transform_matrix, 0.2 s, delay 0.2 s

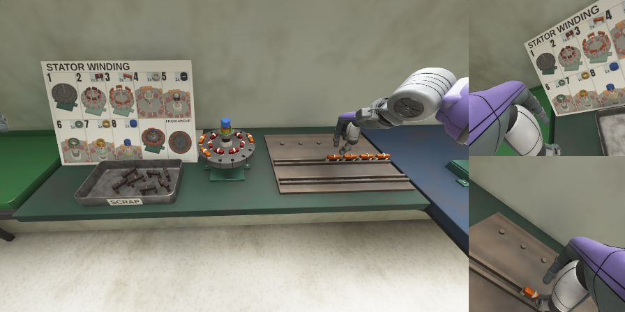R 598 -326 65, 0 0 -100, 100 -1 0, 9, tips 15 30 124, 15 64 126, 6 44 74, -10 40 66. L 495 418 204, 0 0 -100, -91 -42 0, 21, tips 15 -22 124, 15 -71 125, 6 -43 74, -10 -40 66. Base. Head -3 41. Camera 202 -4 385, 75 -3 -66, -4 -100 0
right matrix: 0.014 1.000 0.001 0.598 1.000 -0.014 -0.003 -0.326 -0.003 0.001 -1.000 0.065; gripper: 0.009; thumb: 0.015 0.030 0.124; index: 0.015 0.064 0.126; middle: 0.006 0.044 0.074; ring: -0.010 0.040 0.066
left matrix: 0.424 -0.906 -0.001 0.495 -0.906 -0.424 -0.003 0.418 0.003 0.002 -1.000 0.204; gripper: 0.021; thumb: 0.015 -0.022 0.124; index: 0.015 -0.071 0.125; middle: 0.006 -0.043 0.074; ring: -0.010 -0.040 0.066
base: 0.000 0.000 0.000
head: -0.044 0.716

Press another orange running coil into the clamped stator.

right matrix: 0.005 1.000 0.001 0.599 1.000 -0.005 -0.003 -0.325 -0.003 0.001 -1.000 0.044; index: 0.015 0.064 0.125; middle: 0.006 0.044 0.075; ring: -0.010 0.040 0.065
left gripper: 0.020
